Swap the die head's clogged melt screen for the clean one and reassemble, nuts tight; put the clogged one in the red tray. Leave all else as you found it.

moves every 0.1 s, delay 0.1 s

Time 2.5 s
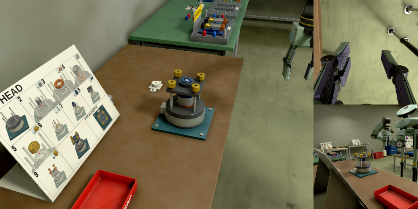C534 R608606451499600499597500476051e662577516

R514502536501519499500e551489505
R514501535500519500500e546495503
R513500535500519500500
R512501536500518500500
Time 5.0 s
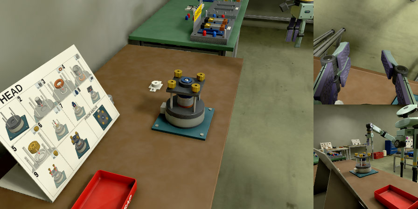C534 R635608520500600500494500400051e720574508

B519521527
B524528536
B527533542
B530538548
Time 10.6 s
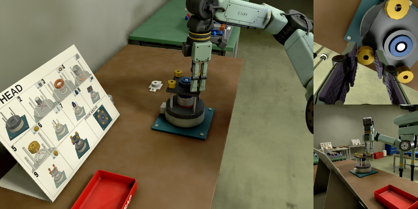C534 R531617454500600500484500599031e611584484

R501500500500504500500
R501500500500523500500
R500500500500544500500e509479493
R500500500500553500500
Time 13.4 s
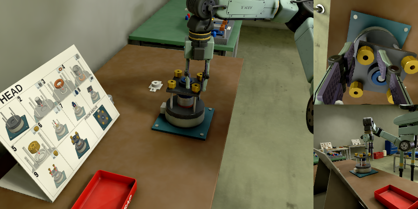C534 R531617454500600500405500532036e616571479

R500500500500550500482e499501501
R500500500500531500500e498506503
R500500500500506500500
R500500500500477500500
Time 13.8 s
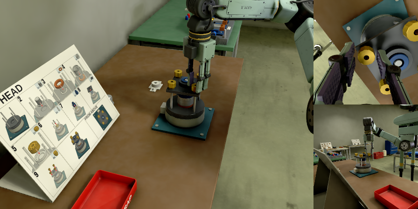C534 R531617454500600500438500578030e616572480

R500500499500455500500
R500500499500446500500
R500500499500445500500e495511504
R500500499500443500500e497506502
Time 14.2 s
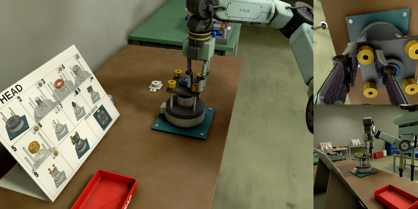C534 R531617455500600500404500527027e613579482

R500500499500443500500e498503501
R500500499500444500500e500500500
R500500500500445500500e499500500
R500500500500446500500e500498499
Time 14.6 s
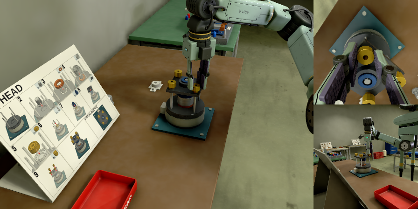C534 R531617455500600500416500446026e613580483

R500500499500445500500e500498499
R500500499500445500500e499499499
R500500499500444500500e500498499
R500500499500445500500e499500500
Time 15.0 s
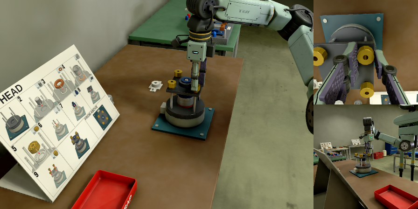C534 R531617455500600500472500404026e613579483

R500500499500446500500e500497499
R500500499500446500500e499500500
R500501499500444500500e499500500
R500501499500444500500e498504501
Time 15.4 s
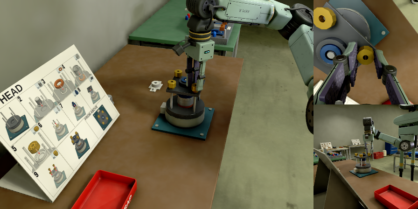C534 R531617455500600500551500414026e613579482

R500501499500446500500e498503501
R500501499500445500500e500499500
R500501499500445500500e499501500
R500501498500444500500e500499499
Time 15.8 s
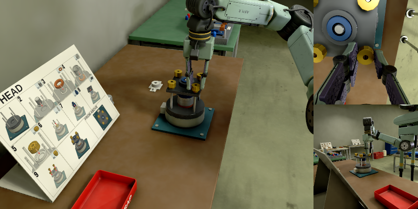C534 R531617455500600500598500480026e613579483

R500501498500445500500e500500500
R500501498500444500500e500499500
R500501498499446500500e500498499
R500501498499445499500e499502501
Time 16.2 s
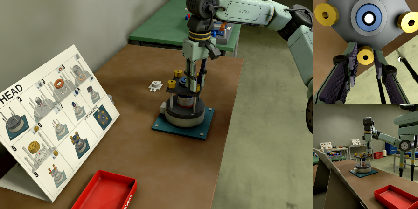C534 R531616455500600501581500558026e613579483

R500501498500445499500e498503501
R500501498500444500500e498506502
R500501499500448500500
R500501499500467499500
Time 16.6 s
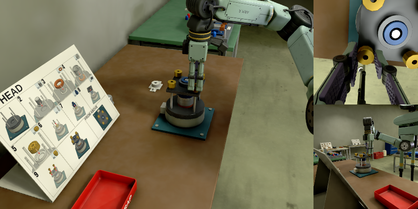C534 R531616455500600500503500600026e612582484

hold
hold
hold
R500501499499500500515
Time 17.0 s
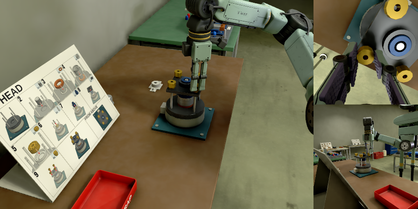C534 R531616455500600500484500599026e611584484

R501501499499500500510
hold
R500500499
Re501496499
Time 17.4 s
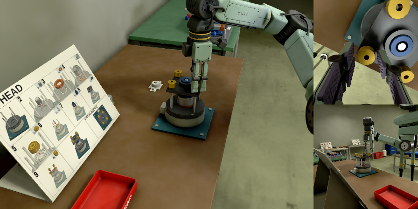C534 R531617454500600500483500599036e611584484

hold
R500500501500513500500
R500500501500534500500
R500500500500549500500
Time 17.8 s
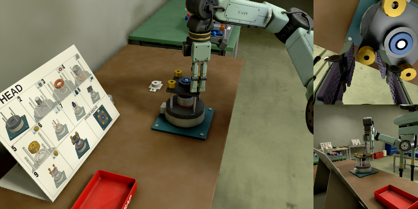C534 R531617454500600500498500600036e612582484

R501500500500555500500e512474490
R500500500500554500500
R500500500500556500500e505487494
R500500500500554500500e501498499
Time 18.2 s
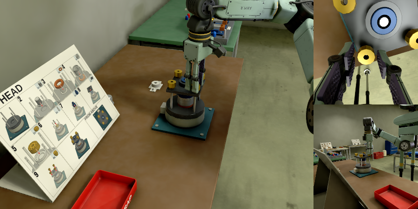C534 R531617454500600500572500570036e616572479

R500500500500554500500e501498499
R500500500500555500500e500500500
R500500500500556500500e501498499
R500500501500556500500e500500500
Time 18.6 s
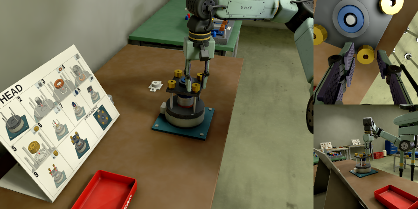C534 R531617454500600500599500484036e616571479

R500499501500554500500e500500500
R500500500500555500500e500500500
R500500500500554500500e499504502
R500500500500555500500e500502501
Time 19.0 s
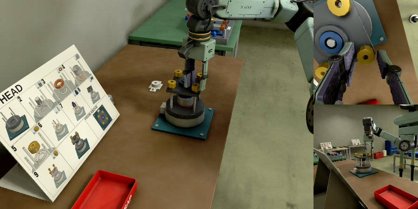C534 R531617454500600500565500424036e616571479

R500500500500556500500e501498499
R500500500500555500500e500500500
R500500500500555500500e501498499
R500500500500555500500e501500500
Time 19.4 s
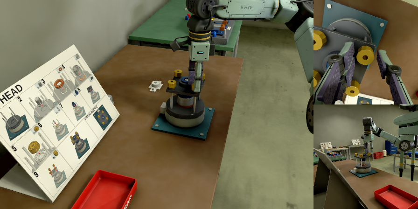C534 R531617455500600500476500403036e616571479

R500500500500554500500e498504502
R500500499500555500500e499500500
R500500500500555500500e499499499
R500500500500555500500e500500500
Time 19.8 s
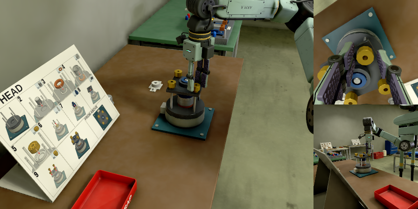C534 R531617454500600500418500443036e616571479

R500500500500555500500e499500500
R500500500500556500500e498502501
R500500500500555500500e500497498
R500500500500555500500e500497498
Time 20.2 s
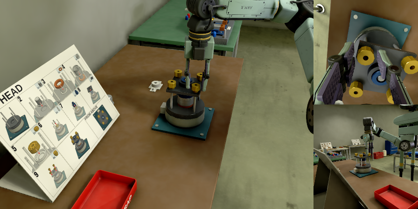C534 R531617454500600500402500522036e616571479

R500500500500554500500e498503501
R500500500500542500482e498504502
hold
R500500500500491500500
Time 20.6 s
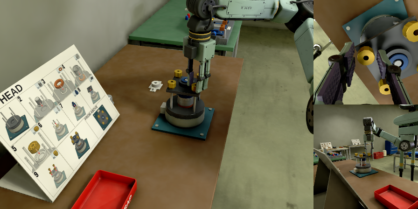C534 R531617454500600500437500578034e616571479

R500500500500465500500
R500500499500449500500e490525510
R500500499500445499500e491520508
R500500499500445499500e495509504
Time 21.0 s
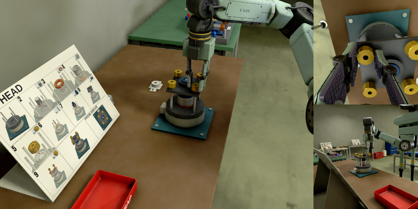C534 R531617455500600500406500535027e614577482

R500501499500445500500e500500500
R500501499499445500500e500501500
R500501499499444500500e500499499
R500501499500445500500e500500500
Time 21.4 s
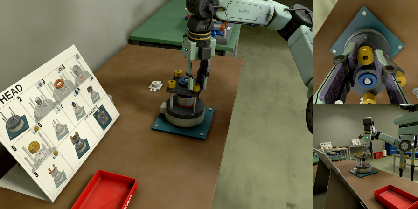C534 R531617455500600500411500455026e613579482

R500501499500445500500e499500500
R500501499500446500500e500497499
R500501499500444500500e499503501
R500501499500446500500e498502500
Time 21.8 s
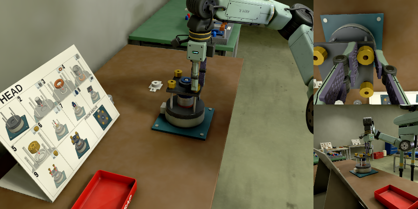C534 R531616455500600500473500404026e614579482

R500501499500445500490e497502500
R500501499500444500500e500499500
R500501499500445500500e500498499
R500501499500445500500e499500500
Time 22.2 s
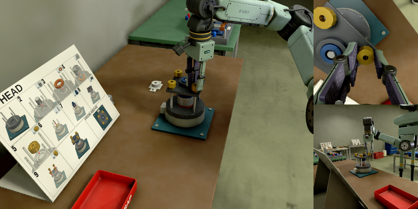C534 R531616455500600500561500421026e613579483

R499501499500445500500e500498499
R499501499500444500500e499500500
R499501499500446500500e500500500
R500501499500445500500e500500500
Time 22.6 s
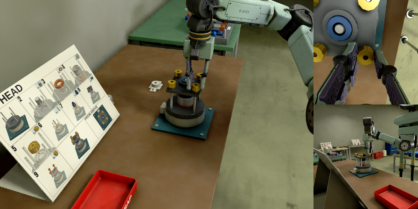C534 R531616455500600500598500480026e613579483

R500501499500445500500e499500500
R500501499500445500500e500497499
R500501499500445500500e499503501
R500501499500445500500e499502500
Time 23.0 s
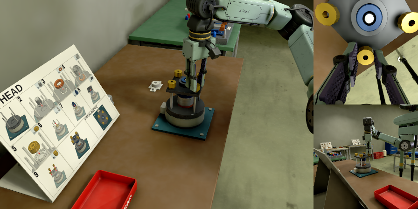C534 R531616455500600500581500558026e613579482

R500501499500444499500e497504501
R500501499500445499500e498502501
R500501499500445500500e498505502
R500501499500458500500
